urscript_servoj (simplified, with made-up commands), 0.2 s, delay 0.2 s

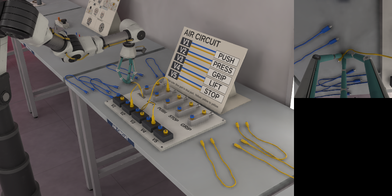R joints 50 -13 49 56 144 94 -41, 676 -201 5, -2 13 -99, -98 -21 -1, 5, tips 0 -11 198, 6 5 197, -3 6 196. Torso joints 519. Base. Camera -916 -1140 902, 78 41 -48, 43 -90 -7
servoj([0.8805, -0.2192, 0.8503, 0.9777, 2.5125, 1.6406, -0.7207])
rq_move(248)
set_thumb([0.000, -0.011, 0.198])
set_index([0.006, 0.005, 0.197])
set_middle([-0.003, 0.006, 0.196])
set_torso([0.519])
set_base([0.000, 0.000, 0.0000])

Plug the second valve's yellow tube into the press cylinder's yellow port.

servoj([0.8890, -0.2430, 0.8313, 1.0598, 2.5020, 1.7179, -0.7402])
rq_move(209)
set_thumb([0.000, 0.016, 0.186])
set_index([-0.021, -0.015, 0.181])
set_middle([0.016, -0.018, 0.183])
set_base([0.000, 0.000, 0.0001])
